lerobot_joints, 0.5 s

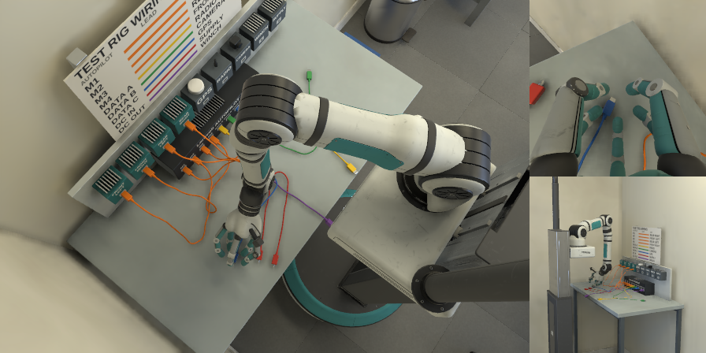R joints -28 69 113 -77 -50 104, 325 352 901, -23 72 -66, 97 9 -23, 52, tips 0 -34 147, 32 -11 147, 20 27 146, -20 28 147, -32 -11 146. Torso joints 918. Base. Camera 192 420 2126, 16 -24 -96, -79 -61 2
{"j1.pos": -27.8, "j2.pos": 69.5, "j3.pos": 113.4, "j4.pos": -77.1, "j5.pos": -49.7, "j6.pos": 104.3, "grip.pos": 33, "thumb_x.pos": 0.0, "thumb_y.pos": -33.9, "thumb_z.pos": 146.9, "index_x.pos": 32.1, "index_y.pos": -10.6, "index_z.pos": 146.6, "middle_x.pos": 19.9, "middle_y.pos": 27.3, "middle_z.pos": 146.4, "ring_x.pos": -20.1, "ring_y.pos": 27.7, "ring_z.pos": 146.5, "little_x.pos": -32.3, "little_y.pos": -10.5, "little_z.pos": 146.5, "t1.pos": 918.0, "forward.pos": 0.0, "left.pos": 0.0, "turn_left.pos": 0.0}

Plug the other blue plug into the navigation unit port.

{"j1.pos": -28.1, "j2.pos": 73.1, "j3.pos": 109.6, "j4.pos": -78.3, "j5.pos": -49.8, "j6.pos": 104.4, "grip.pos": 26, "thumb_x.pos": 0.0, "thumb_y.pos": -26.2, "thumb_z.pos": 146.9, "index_x.pos": 25.5, "index_y.pos": -8.1, "index_z.pos": 146.6, "middle_x.pos": 15.8, "middle_y.pos": 21.8, "middle_z.pos": 146.4, "ring_x.pos": -15.9, "ring_y.pos": 22.1, "ring_z.pos": 146.5, "little_x.pos": -25.7, "little_y.pos": -8.1, "little_z.pos": 146.5, "t1.pos": 918.1, "forward.pos": 0.2, "left.pos": 0.0, "turn_left.pos": 0.0}
